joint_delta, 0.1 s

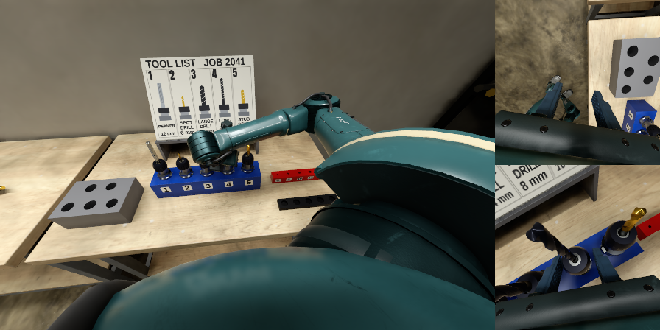R joints 75 47 -90 120 -136 107 121, 453 -264 933, 38 -49 -79, -79 -61 0, 50. L joints 85 48 -69 92 -92 107 -97, 493 266 1052, 0 0 -100, 64 -77 0, 50. Torso joints 406. Base. Head -40 46. Camera 91 -52 1336, 53 -45 -72, -64 -76 0

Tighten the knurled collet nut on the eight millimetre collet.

R500503499504497495493500 B500500500 E500500
